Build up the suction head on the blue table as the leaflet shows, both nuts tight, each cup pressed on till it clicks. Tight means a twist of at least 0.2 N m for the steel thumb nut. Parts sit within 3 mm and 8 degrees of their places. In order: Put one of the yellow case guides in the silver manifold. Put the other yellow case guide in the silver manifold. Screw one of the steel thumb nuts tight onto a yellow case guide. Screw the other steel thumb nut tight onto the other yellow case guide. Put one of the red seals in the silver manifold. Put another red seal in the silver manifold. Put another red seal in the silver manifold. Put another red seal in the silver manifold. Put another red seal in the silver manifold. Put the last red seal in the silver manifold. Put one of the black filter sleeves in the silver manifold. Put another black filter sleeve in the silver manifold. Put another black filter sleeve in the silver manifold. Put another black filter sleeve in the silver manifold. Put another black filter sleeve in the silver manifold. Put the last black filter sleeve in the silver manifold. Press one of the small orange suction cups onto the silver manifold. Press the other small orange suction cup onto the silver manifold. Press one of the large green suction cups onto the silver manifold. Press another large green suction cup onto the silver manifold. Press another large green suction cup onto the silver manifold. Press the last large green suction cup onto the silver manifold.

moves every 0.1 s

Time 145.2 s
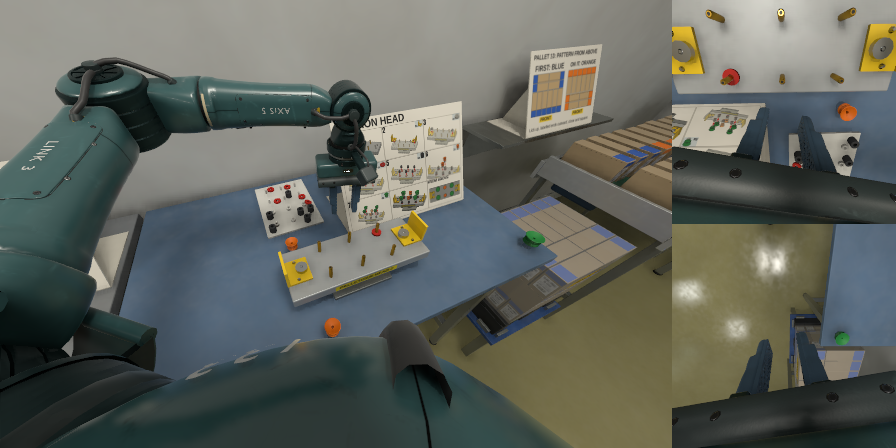C546 R620547291500600501443499582029e632524224 L503585343499600499402499483034e430525325 E515546

L468503511500482500500
L469505513500482501500
L469506514500482501500
L470506516500482500500e481500493
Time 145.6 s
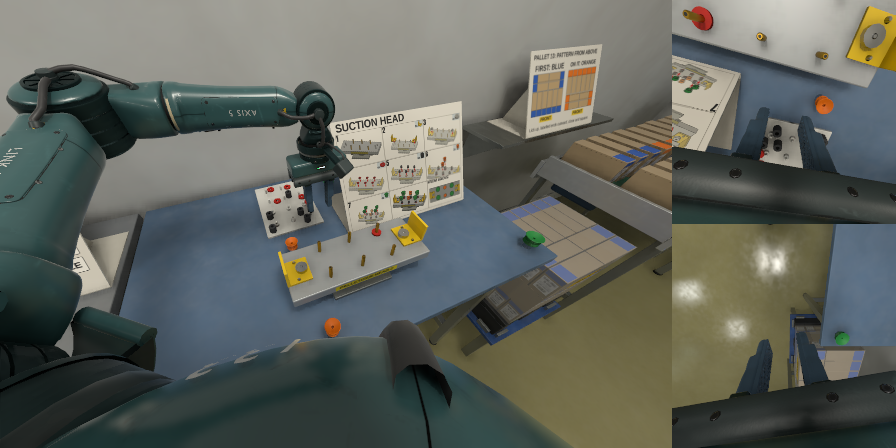C546 R620547291500600501443499582029e632524224 L489587349499600499410498456034e419527322 E515546

L471506517500482500500
L472507518500481500500
L473508518500482501500
L474509519500482501500
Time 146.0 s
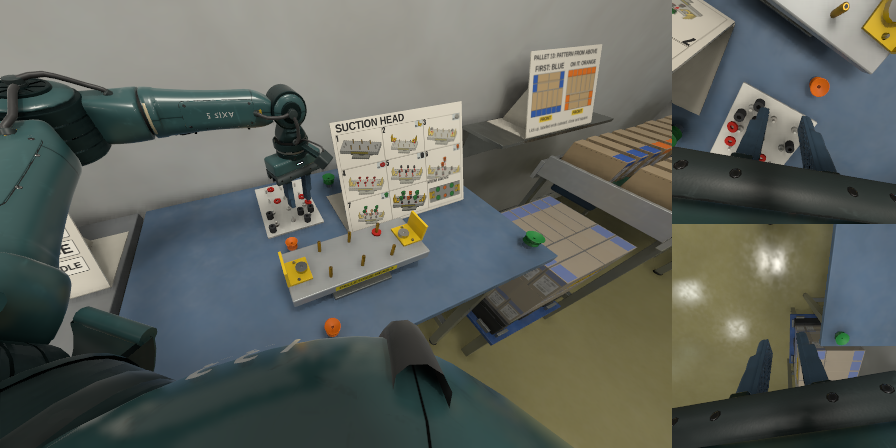C546 R620547291500600501443499582029e632524224 L478589356499600499424499435034e412528319 E515546

L475509521500482500500
L475509522501482500500
L476509523501482500500
L478510523500482500500
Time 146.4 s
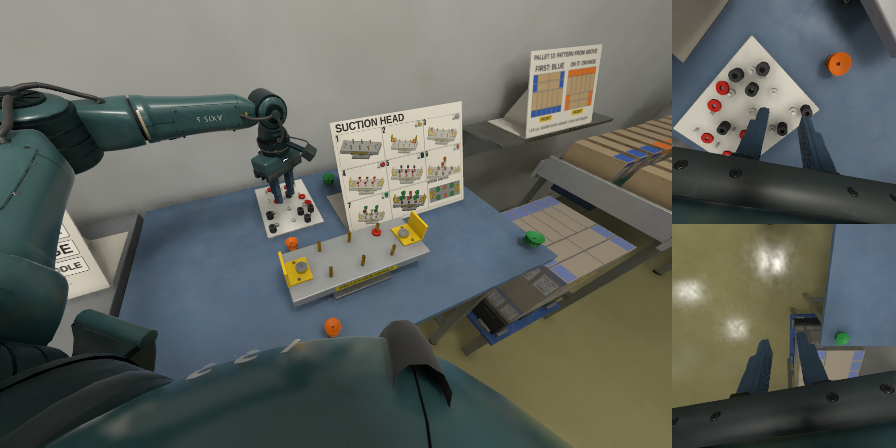C546 R620547291500600501443499582029e632524224 L466594367499600499447499415034e409530318 E515546

L480510524500482500500
L481511525501482501500
L483512526501482501500
L484513527501481500500
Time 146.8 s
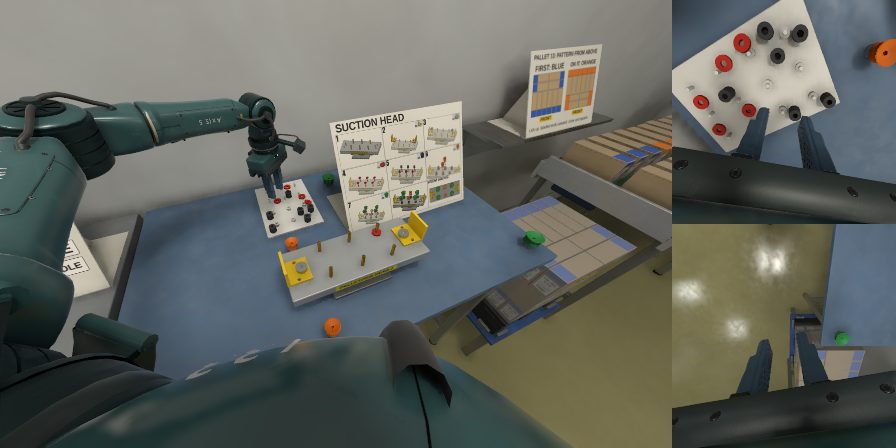C546 R620547291500600501443499582029e632524224 L457599378499600499473498404034e412533319 E515546

L487515527500482500500
L490518526500482500500
L495521522501483500500
L498522516501485500500
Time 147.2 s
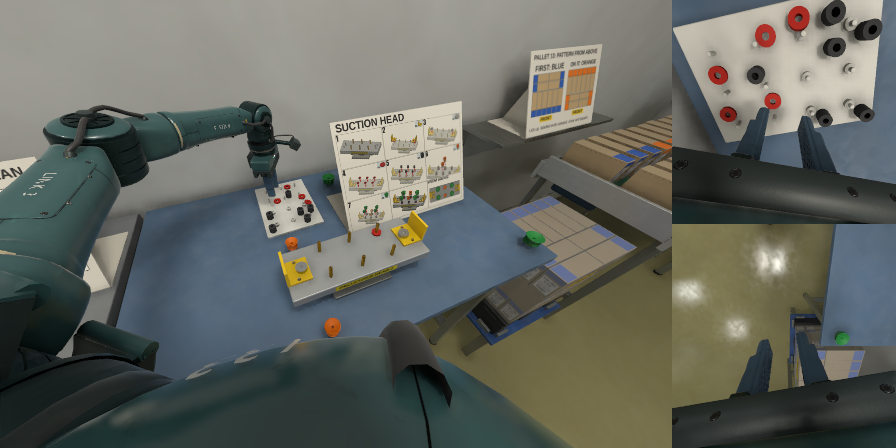C546 R620547291500600501443499582029e632524224 L453607389500600498501498400034e420539323 E515546

L500518509501489500500
L501512504501493500500
L501506501
L500502500500499501500
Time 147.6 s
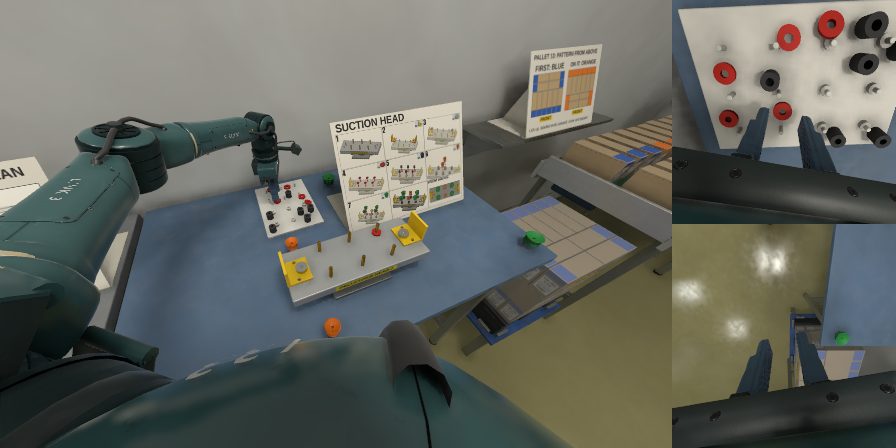C546 R620547291500600501443499582029e632524224 L453612392500600499513499401034e423542324 E515546

hold
L500500500500500500500
L500501500
L499508500
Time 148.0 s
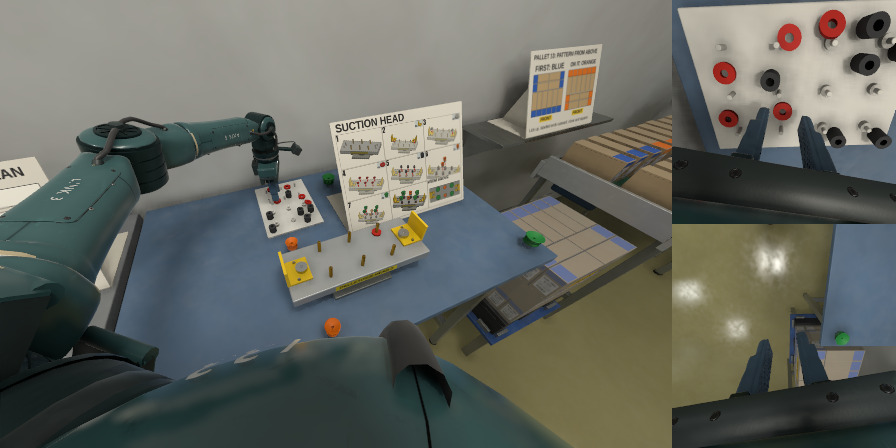C546 R620547291500600501443499582029e632524224 L453613392500600499513499401034e424542324 E515546

L499515500
L500515500
L500511501
L500507500
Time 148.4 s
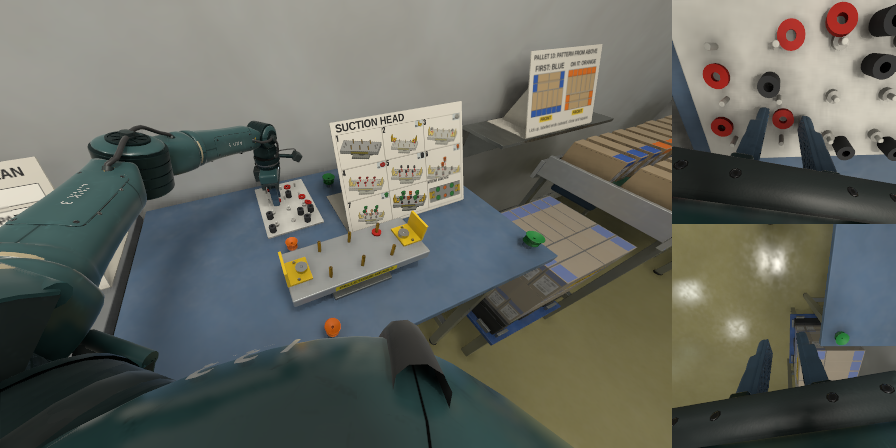C546 R620547291500600501443499582029e632524224 L452619392500600499513499401034e425545324 E515546

hold
L500501500
hold
L500501500500500500466
hold
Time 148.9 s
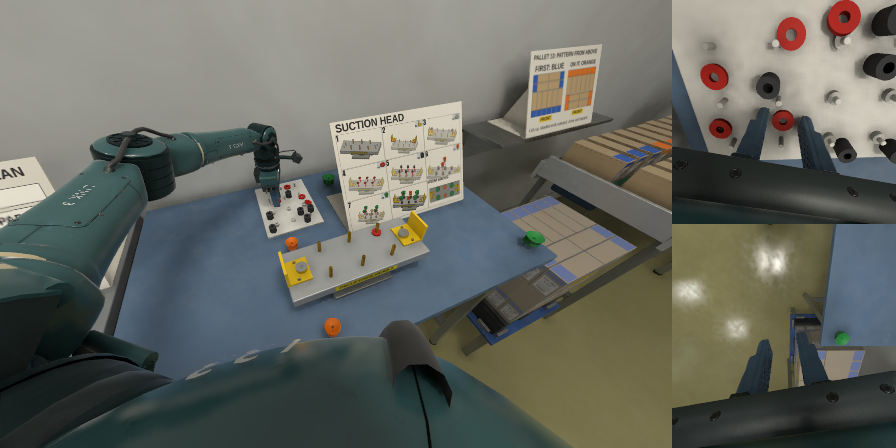C546 R620547291500600501443499582029e632524224 L452619392500600499513499401029e425545324 E515546

hold
hold
hold
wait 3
L500492500
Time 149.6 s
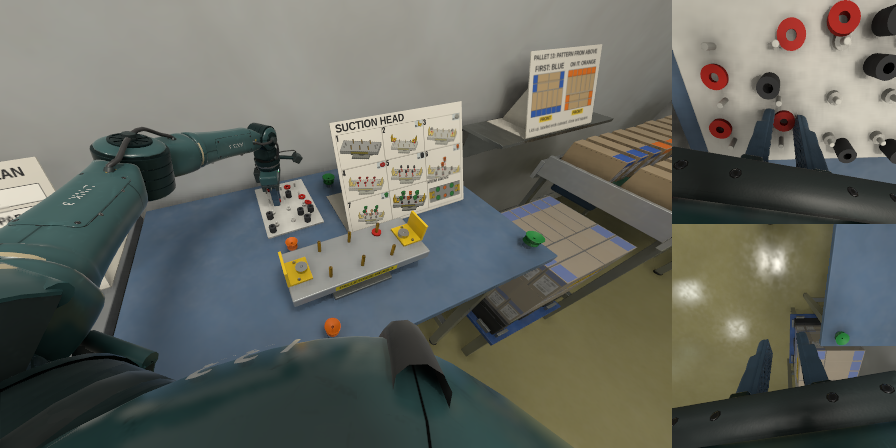C546 R620547291500600501443499582029e632524224 L452619392500600499513499401023e425545324 E515546

L500480501
L500466501
L501457499e493475499
L505452496
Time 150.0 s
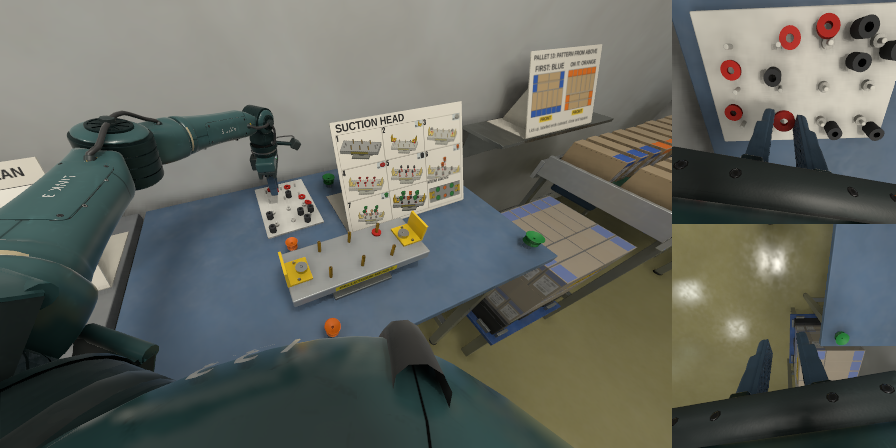C546 R620547291500600501443499582029e632524224 L453606392500600499513499401023e422539324 E515546

L510451491
L517455485
L524459481
L531467476
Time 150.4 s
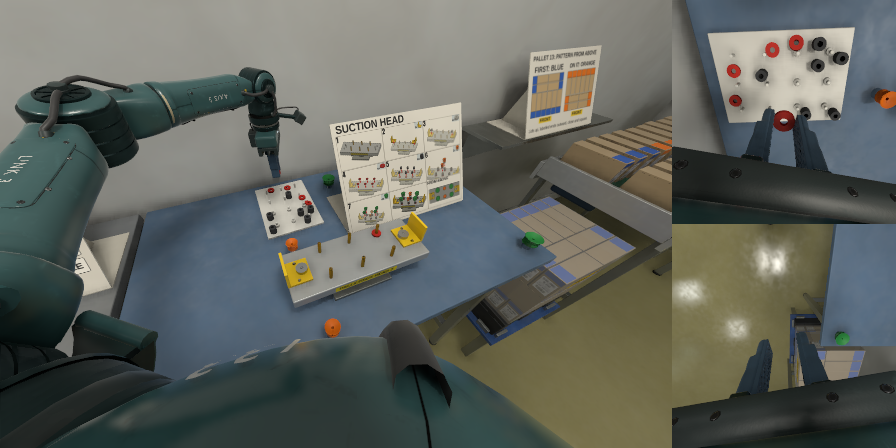C546 R620548290500600501443499582029e633524223 L458589387500600500513500401023e419529322 E515546

L534473472
L537480470
L540485469e508489500
L541490469e512489501
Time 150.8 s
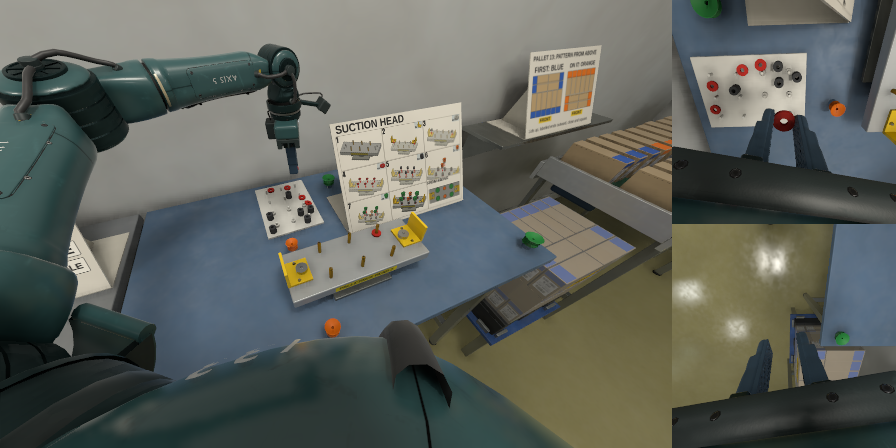C546 R620548291500600501443499582029e633524224 L476577373500600500513500401023e421523322 E515546

L541494468e514491502
L541498467
L540501467
L541503467
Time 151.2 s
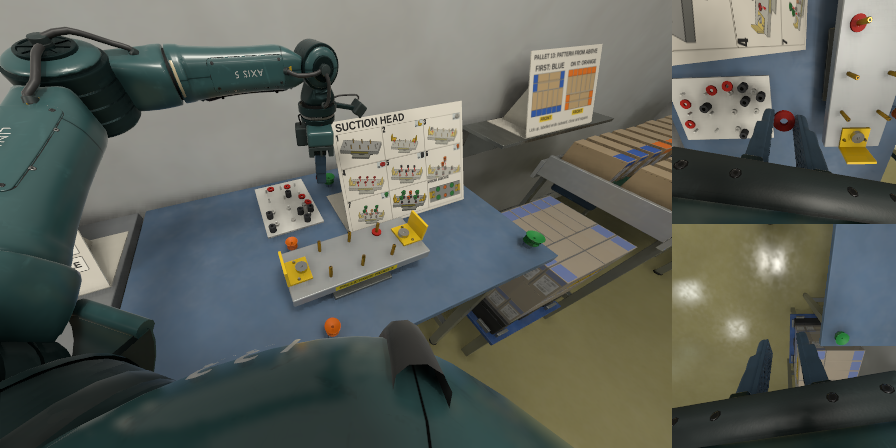C546 R620547291500600501443499582029e632524224 L494574358499600499513499401023e427519323 E515546

R500500500 L541505466
L541508466
L541510467
L540512468
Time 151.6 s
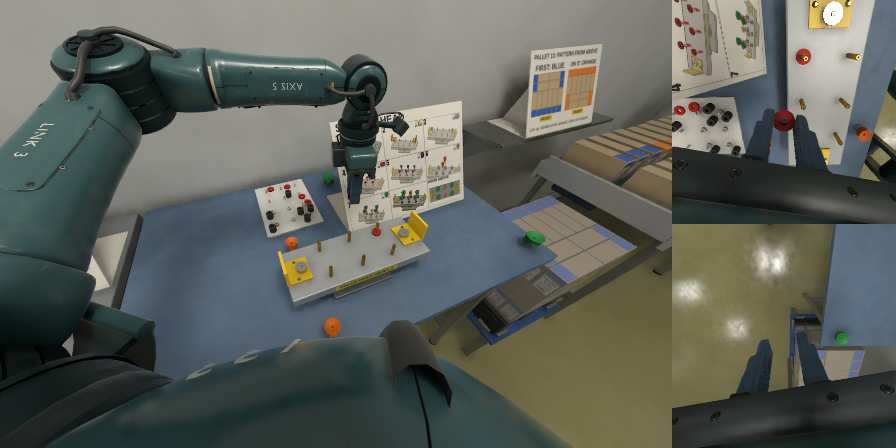C546 R620547291500600501443499582029e632524224 L510577345499600499513499401023e439519325 E515546

L539514469e532499501
L538518471e534502500
L536521473
L526523480
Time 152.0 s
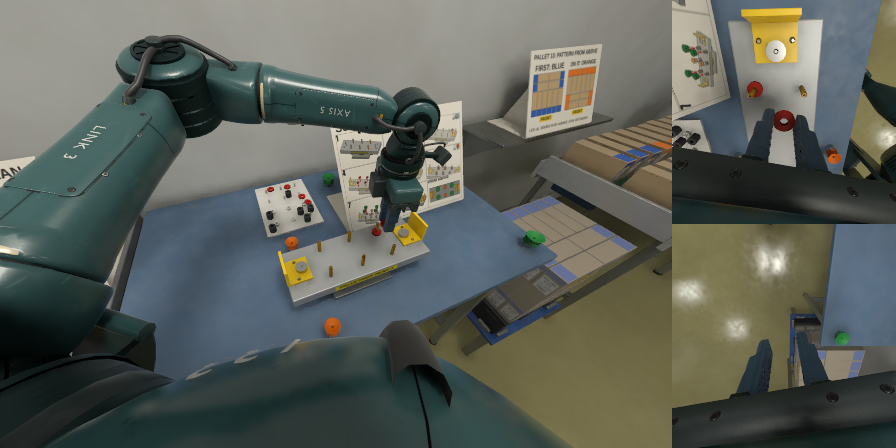C546 R620547291500600501443499582029e632524224 L529585330499600499513499401023e454520325 E515546

L515521488
L507517494
L502511498
L500505500
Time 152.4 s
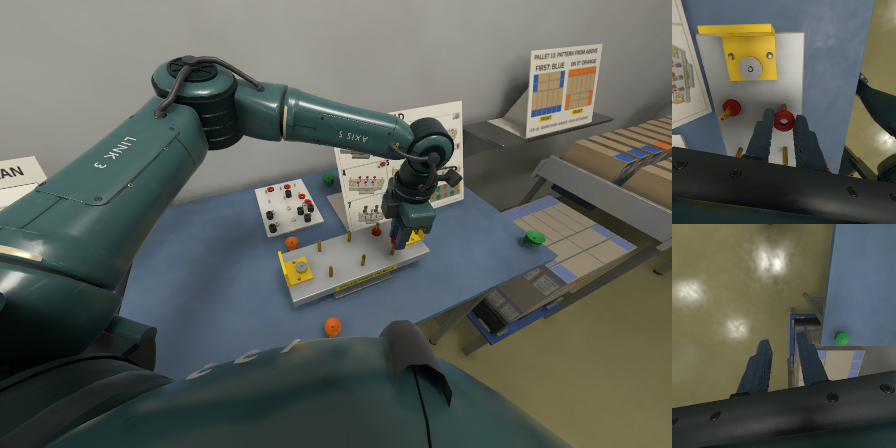C546 R620547291500600501443499582029e632524224 L533593327500600499513499401023e459524325 E515546

hold
hold
L499501500
L499502500
L499504500
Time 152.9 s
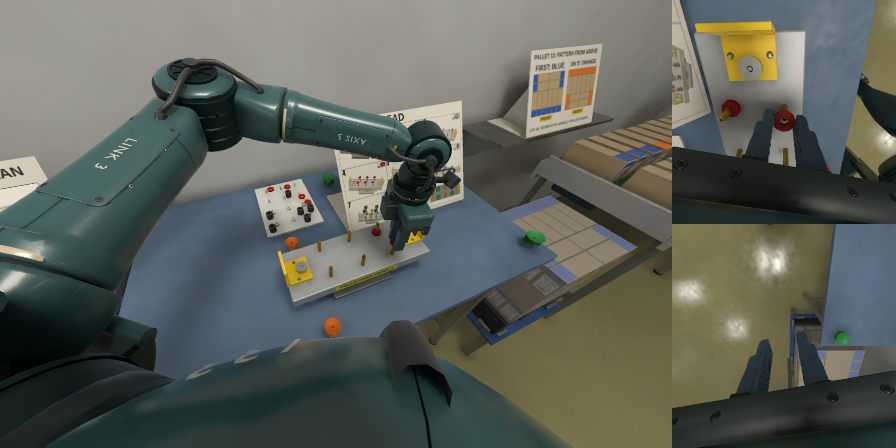C546 R620547291500600501443499582029e632524224 L533594327500600499513499401023e459525325 E515546

L500505500
L500505500
L500505500
L500505500
